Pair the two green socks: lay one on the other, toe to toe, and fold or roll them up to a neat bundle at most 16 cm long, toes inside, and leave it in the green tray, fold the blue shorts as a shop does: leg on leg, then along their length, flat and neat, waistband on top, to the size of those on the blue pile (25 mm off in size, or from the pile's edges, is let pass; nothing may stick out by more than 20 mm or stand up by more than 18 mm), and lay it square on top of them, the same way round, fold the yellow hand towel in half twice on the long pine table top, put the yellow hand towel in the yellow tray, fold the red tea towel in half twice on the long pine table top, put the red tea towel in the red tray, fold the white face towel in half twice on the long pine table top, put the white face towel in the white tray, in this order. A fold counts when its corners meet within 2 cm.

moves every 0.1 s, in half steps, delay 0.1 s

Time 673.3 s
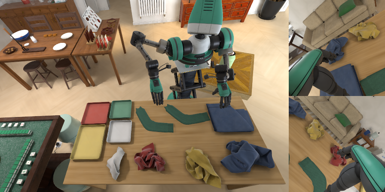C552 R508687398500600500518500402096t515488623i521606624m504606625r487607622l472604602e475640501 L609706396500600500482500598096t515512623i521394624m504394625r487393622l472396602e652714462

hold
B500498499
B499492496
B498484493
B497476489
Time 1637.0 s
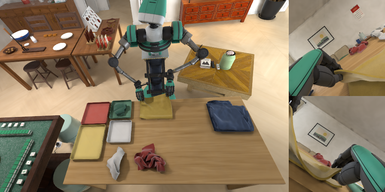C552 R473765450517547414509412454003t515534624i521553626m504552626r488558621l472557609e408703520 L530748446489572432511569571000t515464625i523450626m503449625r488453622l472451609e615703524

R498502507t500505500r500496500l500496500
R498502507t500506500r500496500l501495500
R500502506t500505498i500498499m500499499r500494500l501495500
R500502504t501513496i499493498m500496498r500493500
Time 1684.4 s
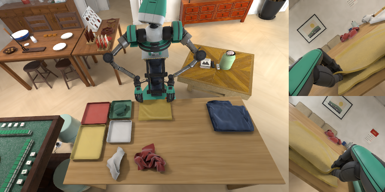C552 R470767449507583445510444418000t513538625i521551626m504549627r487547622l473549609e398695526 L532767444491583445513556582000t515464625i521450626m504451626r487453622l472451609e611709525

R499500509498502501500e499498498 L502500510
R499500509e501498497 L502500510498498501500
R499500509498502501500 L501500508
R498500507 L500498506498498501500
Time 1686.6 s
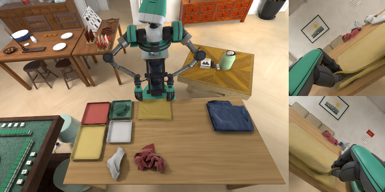C552 R469765452505581441508441419000t513538625i521551626m504549627r487547622l473549609e397696528 L532768448493581442510559580000t515464625i521449626m504451626r487453622l472451609e611710526

R500490500
hold
R501500504
R501504508
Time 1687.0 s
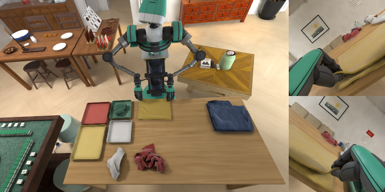C552 R469763452505581441508441419000t513538625i521551626m504549627r487547622l473549609e396695528 L532768448493581442510559580000t515464625i521449626m504451626r487453622l472451609e611710526

R500508513 L501500502
R500510511 L499502503
R499510509 L499502503
R498512507e503500497
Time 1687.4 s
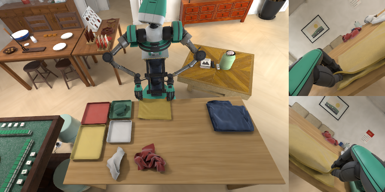C552 R469764454505581441508441419000t513538625i521551626m504549627r487547622l473549609e396696529 L532768448493581442510559580000t515464625i521449626m504451626r487453622l472451609e611710526

R500512504 L501502502
R501512502
R499512503
R499510503 L500502500
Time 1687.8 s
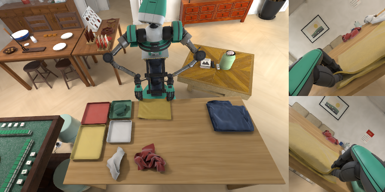C552 R469767455505581441508441420000t513538625i521551626m504549627r487547622l473549609e397696528 L532768449493581442510559580000t515464625i521450626m504451626r487453622l472451609e611710526

R499508503
hold
R500502500
hold
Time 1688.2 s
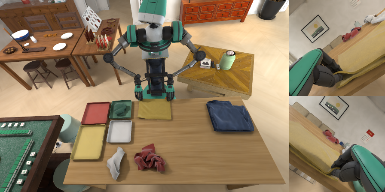C552 R469769455505581441508441420000t513538625i521551626m504549627r487547622l473549609e398697528 L532769449493581442510559580000t515464625i521450626m504451626r487453622l472451609e611710526

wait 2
Rt504522491i499489495m501494496r500501500l499502500 Lt502478492i499511496m500505497r500498500l500498500
Rt503510496i500499499m500503498r500508501l499508501 L500500500498500501500t501490496i500501499m500496499r500492500l499493501
R500498500497500499500t502495499i500510500m500515501r500513501l499514501 L500498500t500503498i500488501m500488499r500485500l499484500
Rt501489499i499512499m500515500r500516500l500516500 L500498500496500500500t500508499i499485501m500485500r500484500
R500496500496500500500t501487500i499513499m500514499r500512500l500511500 L500496500496500500500t500510500i499482500m500485500
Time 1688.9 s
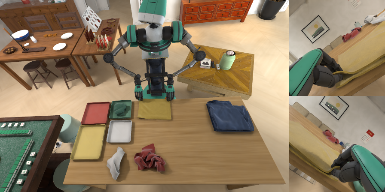C552 R469769455506581441507441420000t514539624i522554626m504554626r487554622l472556610e398697528 L532769449493581441509559580002t515463624i522447626m504447625r487446622l472445610e611710527

R500496500496500500500t500491500i500508499m500506498r500507499l501506499 L501496502496500501500t500507501i500492499m500493501r500494500l501494500
R500498500496500500500t500497500i500503500m500501499 L500494500494500502500i500499499m500498500l501496500
R500498500494500500500 L500496500494500500500
R500496500t500501500l500501500
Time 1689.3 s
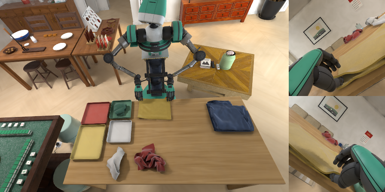C552 R469768455506579439507438422024t515527624i521566625m504566625r487565622l472567609e398698528 L532768449492578438509562578024t515472624i521433626m504434626r487434622l472433609e611711527

R500496500497500499500 L499498503498500501500t500499500
R500498500497500499500 L500496500498500501500
R500500500
hold
